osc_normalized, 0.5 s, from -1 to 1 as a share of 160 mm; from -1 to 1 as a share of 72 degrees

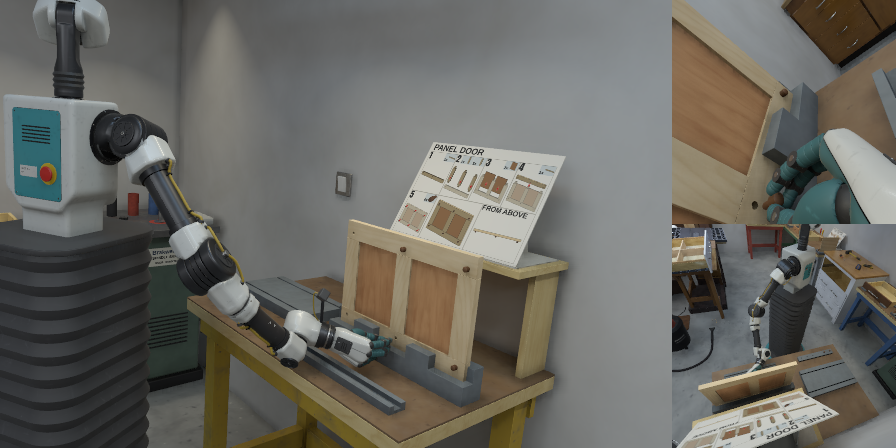R 282 -724 62, 85 -51 -16, -53 -83 -18, 3, tips 15 37 124, 24 56 126, 6 53 124, -10 43 56, -22 42 51. Base. Camera -1019 -1048 607, 92 34 -19, 36 -93 8

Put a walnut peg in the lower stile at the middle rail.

[0.045, -0.030, 0.029, -0.010, -0.017, -0.021, 1.00, 0.000, 0.000, 0.000, 0.000, 0.000, 0.000, 0.000, 0.000, 0.000, 0.000, 0.000, 0.000, 0.000, 0.000, 0.000, 0.000, 0.000, 0.000]
